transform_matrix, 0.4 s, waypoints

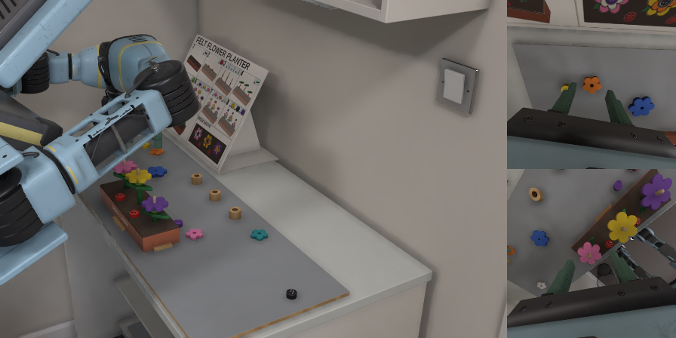R 466 76 166, 0 0 -100, -64 -77 0, 64. L 673 285 50, 0 0 -100, -35 -94 0, 54. Base. Camera -214 -1161 784, 59 68 -44, 76 -65 1
right matrix: 0.768 -0.640 0.002 0.466 -0.640 -0.768 0.001 0.076 0.001 -0.002 -1.000 0.166; gripper: 0.064
left matrix: 0.936 -0.353 0.000 0.673 -0.353 -0.936 -0.002 0.285 0.001 0.002 -1.000 0.050; gripper: 0.054
base: 0.000 0.000 0.000

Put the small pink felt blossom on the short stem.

right matrix: 0.725 -0.688 0.002 0.492 -0.688 -0.725 0.000 -0.083 0.002 -0.001 -1.000 0.161
left matrix: 0.936 -0.353 -0.001 0.673 -0.353 -0.936 -0.001 0.285 0.000 0.001 -1.000 0.050
